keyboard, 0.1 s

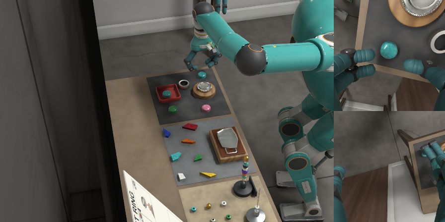R 173 1063 1726, 0 100 0, -5 0 -100, 126, tips 0 -75 146, 12 74 147, -12 74 147. L 105 1263 1583, 1 100 0, -91 0 -42, 37, tips 0 28 130, 12 -26 131, -12 -26 131. Camera 1305, -1 68 73, 100 2 0

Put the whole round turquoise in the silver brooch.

L> f3 e1
